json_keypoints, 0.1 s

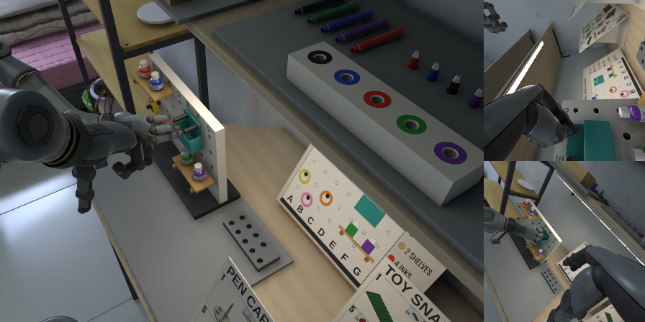R 491 -261 435, 0 0 -100, 87 50 0, 96, tips 17 -13 122, 29 105 124, 6 107 125, -13 40 67. L 664 -3 252, 95 10 -31, -25 84 -48, 0, tips 15 -41 123, 24 -48 124, 6 -45 63, -14 -43 57. Camera 476 -727 921, 30 62 -73, 90 -44 0
{"right": {"points": [490.6, -260.6, 554.5, 440.5, -289.8, 434.5, 540.8, -231.7, 434.5], "thumb": [16.9, -12.7, 121.7], "index": [28.9, 104.7, 123.9], "middle": [5.6, 106.9, 124.8], "ring": [-13.1, 40.3, 66.9]}, "left": {"points": [550.9, -15.2, 288.8, 662.0, 5.4, 247.1, 666.9, -11.4, 256.7], "thumb": [14.9, -40.9, 123.0], "index": [23.6, -48.1, 124.1], "middle": [5.6, -45.1, 63.2], "ring": [-13.5, -42.6, 56.5]}}

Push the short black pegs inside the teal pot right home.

{"right": {"points": [491.7, -260.5, 554.1, 441.5, -289.7, 434.2, 541.9, -231.5, 434.1], "thumb": [17.0, -12.6, 121.7], "index": [29.5, 106.9, 122.9], "ring": [-13.3, 40.3, 67.0]}, "left": {"points": [547.3, -14.2, 288.6, 658.4, 6.7, 247.0, 663.3, -10.1, 256.6], "thumb": [18.7, -52.5, 118.6], "index": [22.8, -36.5, 118.9], "middle": [5.6, -45.2, 63.1], "ring": [-13.4, -42.3, 56.7]}}
